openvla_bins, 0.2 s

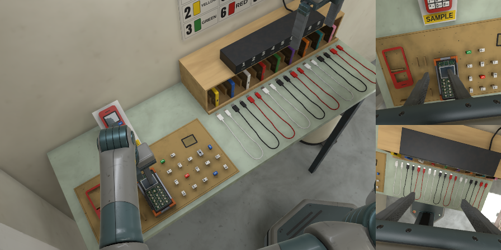R 347 -258 873, 7 53 85, 80 -54 27, 128. L -139 175 913, 7 53 85, 85 -48 23, 50. Base. Camera 904, -7 -53 -85

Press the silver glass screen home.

128 128 128 128 128 128 255 129 131 134 128 128 128 100 128 128 128
